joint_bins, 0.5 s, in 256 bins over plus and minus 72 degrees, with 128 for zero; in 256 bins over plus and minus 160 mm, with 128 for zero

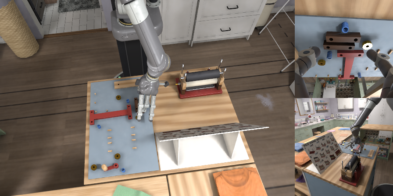R joints 10 32 26 118 -65 54 38, 532 3 76, 5 -34 -94, 100 1 5, 98, tips 0 -62 176, 30 125 157, 0 59 178, -30 125 157. Torso joints 806. Base. Camera 1158 -5 1055, -54 4 -84, 13 99 -4

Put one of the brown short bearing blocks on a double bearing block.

128 128 128 128 128 128 128 164 128 128 128 128 128 128 128 128 128 128 128 128 128 128 128 128
